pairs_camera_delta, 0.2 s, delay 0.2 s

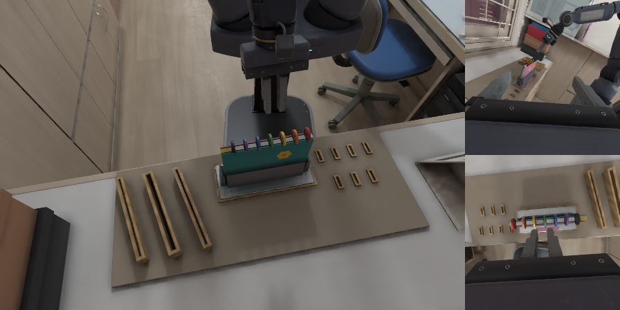R 82 -98 546, 10 76 65, -98 17 -5, 16. L 488 -325 577, -89 44 -14, -46 -87 19, 110. Camera 684, -4 -52 -85

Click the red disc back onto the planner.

R: position x=-44 y=-9 z=-13 rotation rx=+0.7 ry=+0.1 rz=+0.1 | L: position x=+0 y=+0 z=+0 rotation rx=-0.1 ry=+0.0 rz=-0.1
